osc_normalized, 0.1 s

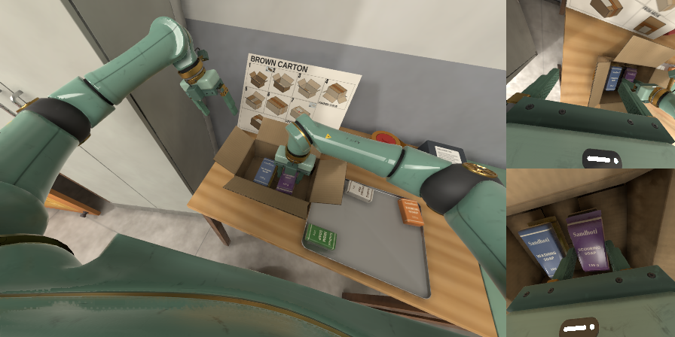R 467 -26 64, -1 0 -100, -14 -99 0, 55. L 562 239 216, 9 -36 -93, -18 -92 34, 110. Base. Camera 135 18 583, 54 14 -83, 25 -97 0

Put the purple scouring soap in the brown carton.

[0.001, 0.000, -0.027, 0.001, -0.006, 0.000, -0.25, 0.000, 0.000, 0.000, 0.000, 0.000, 0.000, -1.00, 0.000, 0.000, 0.000]
